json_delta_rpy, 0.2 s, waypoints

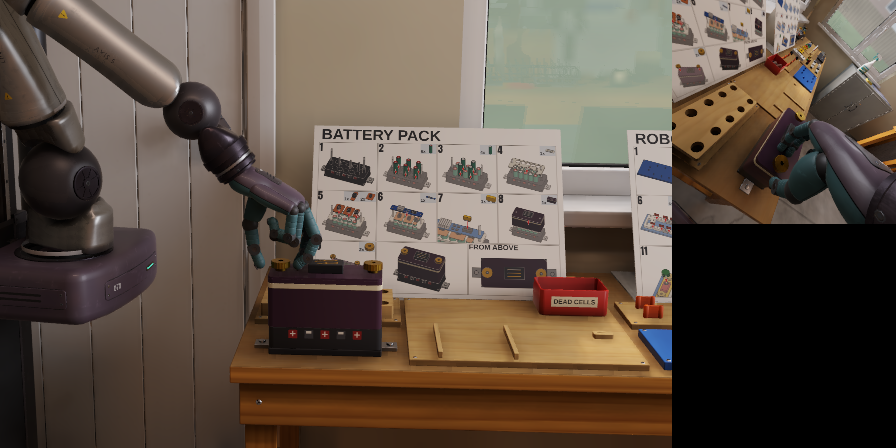R 385 -5 118, 1 0 -100, 97 24 1, 38, tips 15 20 125, 24 73 125, 6 73 125, -10 40 62, -22 39 57. Base. Camera 734 -1326 475, -20 96 -22, 98 20 1

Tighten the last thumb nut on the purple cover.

{"arm": {"position": {"x": 0.1, "y": 0.3, "z": -1.1}, "rotation": {"roll": 0.0, "pitch": 0.2, "yaw": 0.1}, "grip": 0.42, "thumb": {"thumb_x": -0.3, "thumb_y": -0.1, "thumb_z": -0.4}, "index": {"index_x": 0.1, "index_y": -0.3, "index_z": 0.0}, "middle": {"middle_x": 1.6, "middle_y": 4.4, "middle_z": 0.8}, "ring": {"ring_x": 0.0, "ring_y": 0.0, "ring_z": 1.8}, "little": {"little_x": 1.0, "little_y": 0.1, "little_z": 2.6}}}
